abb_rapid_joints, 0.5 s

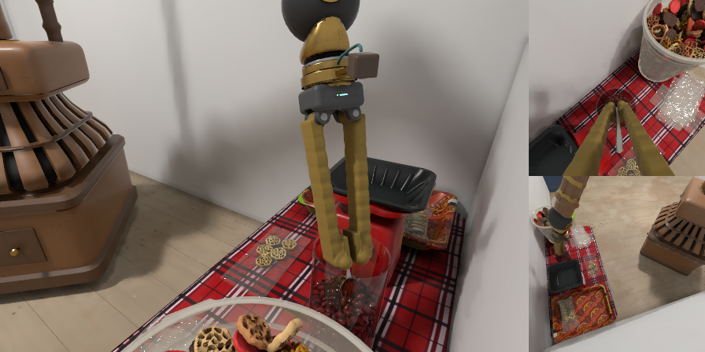R joints -52 65 81 -37 22 -105, 749 803 161, 34 6 -94, 18 -98 0, 5. Camera 1043 641 426, -89 15 -43, 17 98 -1
MoveAbsJ [-51.6,65.1,81.5,-37.2,22.0,-105.3], vmax, fine, tool0;
g_MoveTo 5.1;

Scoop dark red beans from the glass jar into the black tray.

MoveAbsJ [-54.1,63.3,89.0,-81.5,21.0,-61.1], vmax, fine, tool0;
g_MoveTo 0.0;
